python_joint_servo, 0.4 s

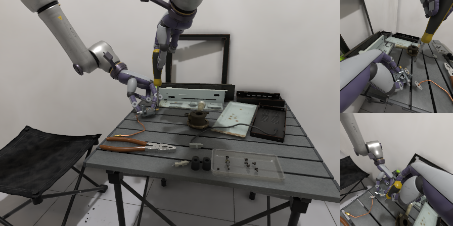R joints -1 66 98 -82 -20 37, 585 -24 189, -12 22 -97, 65 75 10, 15, tips 13 35 136, 24 69 138, 5 64 136, -11 28 71. L joints 17 95 62 -111 -35 83, 601 62 23, -30 -55 -78, -88 48 0, 30, tips 17 -29 136, 24 -73 137, 6 -79 137, -11 -28 70. Camera 145 -487 320, 66 63 -40, 69 -72 -1
right.servo_j([-0.011, 1.145, 1.717, -1.439, -0.356, 0.653])
right.gripper.move(0.015)
right.move_thumb(0.013, 0.035, 0.136)
right.move_index(0.024, 0.069, 0.138)
right.move_middle(0.005, 0.064, 0.136)
right.move_ring(-0.011, 0.028, 0.071)
left.servo_j([0.297, 1.651, 1.077, -1.945, -0.607, 1.445])
left.gripper.move(0.030)
left.move_thumb(0.017, -0.029, 0.136)
left.move_index(0.024, -0.073, 0.137)
left.move_middle(0.006, -0.079, 0.137)
left.move_ring(-0.011, -0.028, 0.070)

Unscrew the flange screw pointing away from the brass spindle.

right.servo_j([0.062, 1.180, 1.621, -1.859, -0.433, 0.812])
right.gripper.move(0.001)
right.move_thumb(0.015, 0.048, 0.132)
right.move_index(0.024, 0.059, 0.135)
right.move_middle(0.005, 0.061, 0.135)
left.servo_j([0.298, 1.661, 1.071, -1.945, -0.604, 1.442])
left.gripper.move(0.015)
left.move_thumb(0.013, -0.049, 0.130)
left.move_index(0.025, -0.069, 0.136)
left.move_middle(0.004, -0.062, 0.131)
left.move_ring(-0.011, -0.028, 0.071)
